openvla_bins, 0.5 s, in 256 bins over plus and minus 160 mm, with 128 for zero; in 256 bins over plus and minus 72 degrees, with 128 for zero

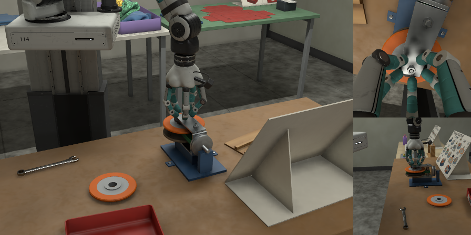R 21 -18 1228, -1 89 45, -97 -11 20, 33, tips 0 -24 147, 23 -8 147, 15 20 147, -14 20 146, -23 -7 147. Camera 664, 1 -89 -45

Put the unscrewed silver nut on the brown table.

128 128 128 128 128 128 30 128 134 128 122 130 128 124 122 128 131 124 128 133 130 128
